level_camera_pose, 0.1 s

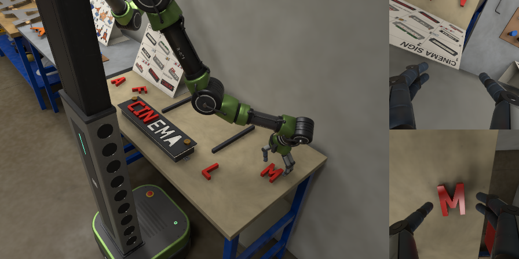R 325 908 863, 2 100 0, 68 -2 -73, 81, tips 0 -49 145, 12 49 146, -12 49 146. L -278 607 1798, 0 100 0, -84 0 54, 96, tips 0 57 146, 12 -56 147, -12 -56 147. Base. Camera 961, 0 64 77, 100 0 0
R581727466502600500568498427081t500500500i500500500m500500500 L430652700500600500416500554096t500500500i500500500m500500500 B500500500

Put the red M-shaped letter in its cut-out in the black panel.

R580732466500600500569500427075t500504500i500498500m500497500 Lm500499500
